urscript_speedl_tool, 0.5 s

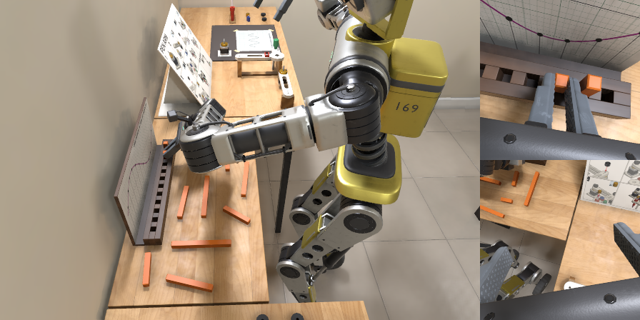R 85 392 1082, -51 82 -27, -47 -1 88, 110. L -223 717 788, -70 71 -3, -4 1 100, 13. Base. Camera 769, 0 69 72, 100 0 0

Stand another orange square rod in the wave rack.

speedl(in_tool([0.000, 0.000, 0.000, 0.00, 0.00, 0.00]), a=5) # right
rq_move(0) # right
speedl(in_tool([0.000, 0.000, 0.000, 0.00, 0.00, 0.00]), a=5) # left
rq_move(190) # left
set_base([0.000, 0.000, 0.000])
